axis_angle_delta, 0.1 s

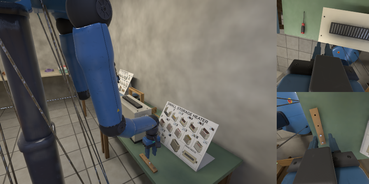R 399 -81 72, -1 0 -100, 100 -4 -1, 38. L 407 439 337, 24 17 -96, 0 -99 -17, 17. Base. Camera -31 -646 708, 49 81 -32, 86 -51 0

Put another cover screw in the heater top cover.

right position: -1.2 -1.1 -1.8; rotation: 0.00 0.00 1.00 2.0
left position: 0.0 0.0 0.0
base: 0.0 0.0 0.0
